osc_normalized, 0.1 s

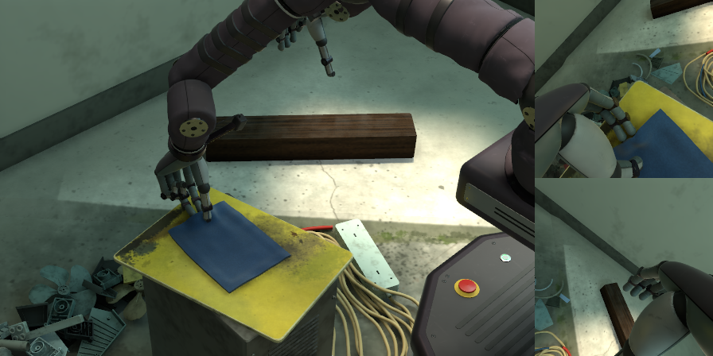R 678 53 548, 0 0 -100, 100 0 0, 114, tips 15 -24 137, 21 109 141, 4 109 141, -13 110 136, -28 111 118. L 589 401 409, -37 4 -93, -92 11 37, 28, tips 15 -20 140, 24 -63 141, 6 -63 140, -9 -34 67, -22 -33 61. Camera -376 1109 1524, 56 -51 -66, -67 -74 0

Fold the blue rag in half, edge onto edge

[0.000, 0.000, 0.000, 0.000, 0.000, 0.000, -1.00, 0.000, 0.000, 0.000, 0.000, 0.000, 0.000, 0.000, 0.000, 0.000, 0.000, 0.000, 0.000, 0.000, 0.000, 0.000, 0.000, 0.000, 0.000, 0.000, 0.000, 0.000, 0.40, 0.000, 0.000, 0.000, 0.000, 0.000, 0.000, 0.002, 0.010, 0.000, 0.000, 0.000, 0.000, 0.000, 0.000, 0.000]
